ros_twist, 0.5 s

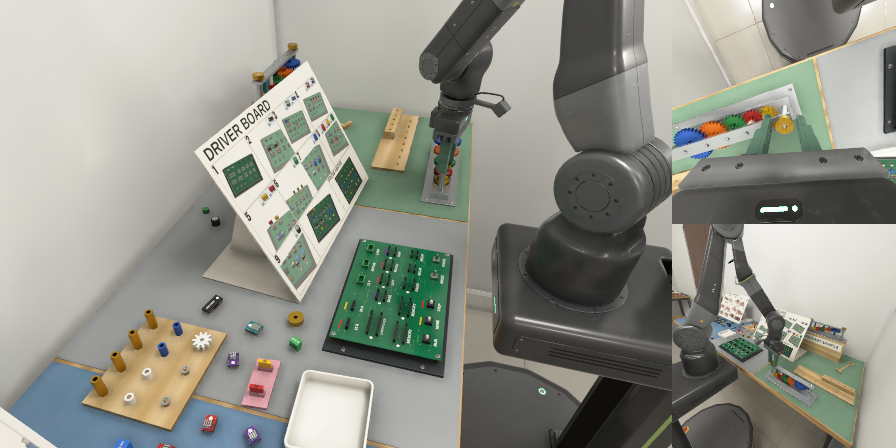R 286 -260 891, 0 0 -100, 24 97 0, 35. Camera 305 602 1372, 20 -76 -62, -97 -26 1

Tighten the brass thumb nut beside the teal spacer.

twist: {linear: {x: 0.002, y: 0.000, z: 0.002}, angular: {x: 0.00, y: 0.00, z: 1.53}}
gripper: {position: 0.035}
